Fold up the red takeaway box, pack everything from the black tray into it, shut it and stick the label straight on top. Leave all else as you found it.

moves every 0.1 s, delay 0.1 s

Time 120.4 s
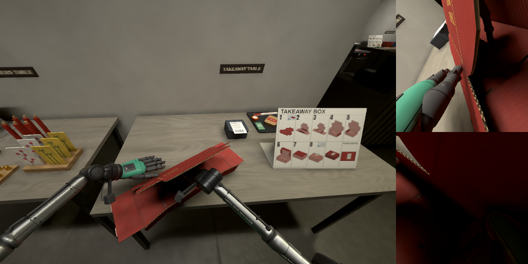C539 R487643338491599512443485581005t516536624i521557625m504557625r487558621l473560610e568606255 L440642343505597526417518448030t556396573i527357597m504347602r482355597l460376585e392587242 E495535

Rm500501501 L501505500500501502500t506503501
Rt502483503 Lt505502501
L501505499t504502501
Rt501483503 L502506499t504502501
L502507498t504502501
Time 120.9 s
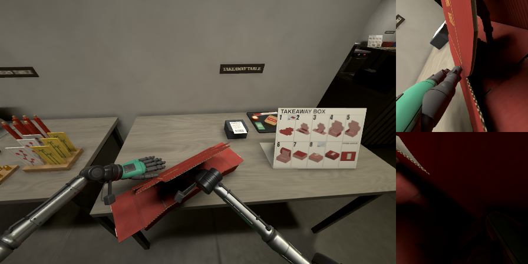C539 R487643338491599512443485581005t516537624i521557625m504557626r487558621l473560610e568606255 L440642343505597526416518448029t555396574i527357597m504347602r482355597l460376585e392587242 E495535

Rt501483503m500500499 L502508497t504502501
Lt504502502
Rt501483503 L499505503499501501500t503502502
L495501509499501500500t503502502
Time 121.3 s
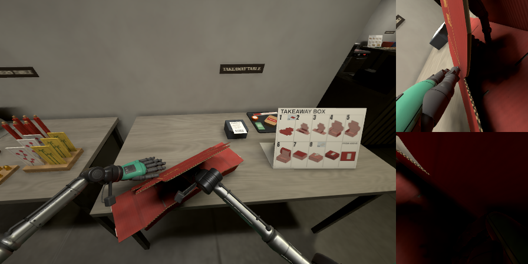C539 R487643338491599512443485581005t515537624i521557625m504557625r487558621l473560610e568606255 L440643343506597525417519448028t552394574i527357597m504347602r482355597l460376585e392587242 E495535

Rt500496501i500499500 L492498514498501498500t505504502
Rt500505499i500496499m500498500 L490496516498501497500t503502501
Rt501510497i500494498m500497499 L490497517498500495500t501501501
Rt501509497 L489499518498500494500t501500500
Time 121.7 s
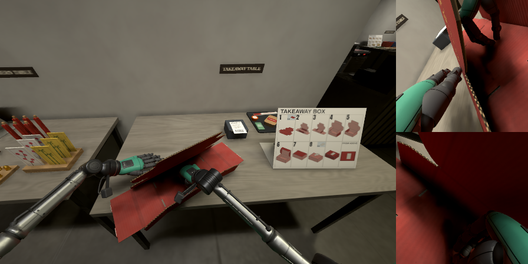C539 R487643337491599512443485581000t515541623i521554624m504556625r487558621l473560610e568606255 L437641348512597522417522448030t554397575i527357597m504347602r482355597l460376585e394588247 E495535

Rt500495502i500503501m500501501 L490502518498501494500
Rt500492503i500504501m500502501 L490504517497501495500t500499500
Rt500490504 L488505513496500497500t499499500
Rt500490504 L486506509496500499500
